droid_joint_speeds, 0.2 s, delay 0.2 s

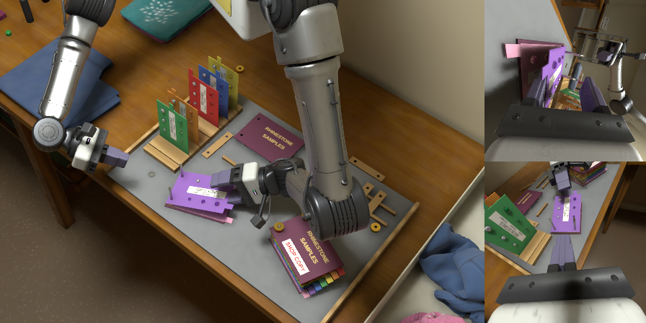R joints 29 15 -64 62 103 -86 66, 323 -8 949, -72 59 -37, 64 77 0, 0. L joints 11 41 -110 92 -87 -63 29, 147 147 890, 76 -53 -37, 24 -29 93, 56. Torso joints 625. Base. Camera 547 898 2185, -30 -50 -81, -86 52 0

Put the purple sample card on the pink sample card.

[0.00, 0.00, 0.00, 0.00, 0.00, 0.00, 0.00, 1.00, -0.13, 0.19, -0.03, 0.26, 0.11, -0.12, -0.05, 0.41, -0.001, 0.000, 0.000, 0.00]
